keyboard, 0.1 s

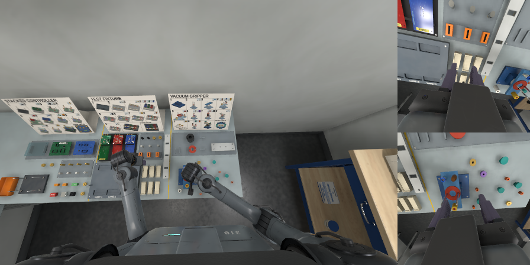R -35 815 17, 0 100 0, 99 0 15, 70. L -353 823 77, 0 100 0, 100 0 3, 34. Base. Camera 980, 0 95 31, 100 0 0

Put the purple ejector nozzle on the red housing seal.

R> d14 f13 w7 q3 x32
